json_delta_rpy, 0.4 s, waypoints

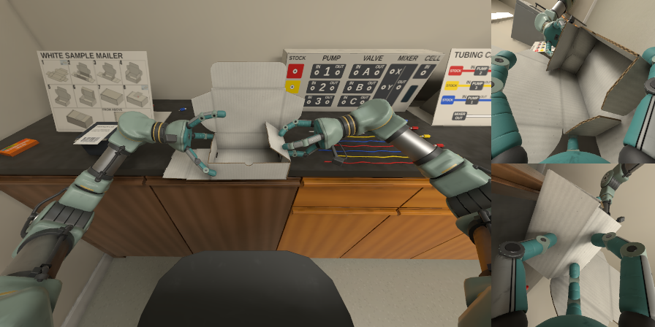R 509 -125 80, -2 93 -37, -1 37 93, 57, tips 0 -35 146, 31 20 147, -31 21 147. L 511 76 92, 1 -98 -18, -86 8 -51, 142, tips 0 98 135, 76 -44 142, -85 -49 136. Base. Head 0 43. Camera 108 0 379, 73 0 -69, 0 -100 0

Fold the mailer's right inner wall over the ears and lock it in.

{"right": {"position": {"x": -0.6, "y": 8.4, "z": -12.7}, "rotation": {"roll": -15.1, "pitch": 0.0, "yaw": 0.0}, "grip": 0.38, "thumb": {"thumb_x": 0.0, "thumb_y": -0.9, "thumb_z": 0.2}, "index": {"index_x": 0.1, "index_y": -4.7, "index_z": -0.3}, "middle": {"middle_x": 0.0, "middle_y": -6.6, "middle_z": -1.0}}, "left": {"position": {"x": 0.2, "y": -2.2, "z": 0.3}, "rotation": {"roll": -0.4, "pitch": 0.0, "yaw": 0.0}, "thumb": {"thumb_x": 1.0, "thumb_y": -0.7, "thumb_z": -0.1}, "index": {"index_x": 6.9, "index_y": -4.1, "index_z": -4.8}, "middle": {"middle_x": -0.9, "middle_y": 0.8, "middle_z": -0.3}}}
